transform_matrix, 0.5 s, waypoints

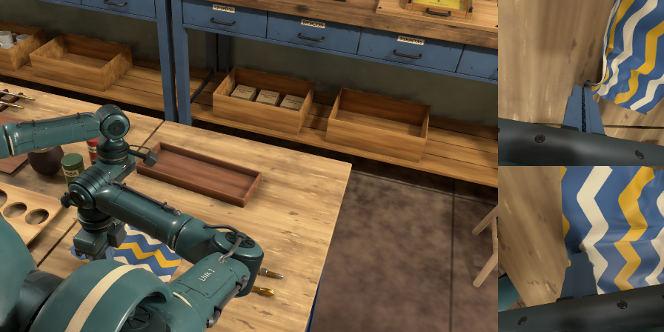R 385 47 13, 1 0 -100, 100 1 1, 0. L 531 116 22, -20 0 -98, -98 -1 20, 2. Base. Camera -148 -415 816, 74 23 -63, 33 -94 4
right matrix: -0.007 1.000 0.007 0.385 1.000 0.007 0.001 0.047 0.001 0.007 -1.000 0.013; gripper: 0.000
left matrix: 0.010 -0.980 -0.198 0.531 -1.000 -0.009 -0.005 0.116 0.003 0.198 -0.980 0.022; gripper: 0.002
base: 0.000 0.000 0.000

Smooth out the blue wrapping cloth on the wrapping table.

right matrix: -0.006 1.000 0.004 0.374 1.000 0.006 -0.001 0.042 -0.001 0.004 -1.000 0.010
left matrix: 0.010 -0.980 -0.199 0.531 -1.000 -0.009 -0.005 0.116 0.003 0.199 -0.980 0.023; gripper: 0.000
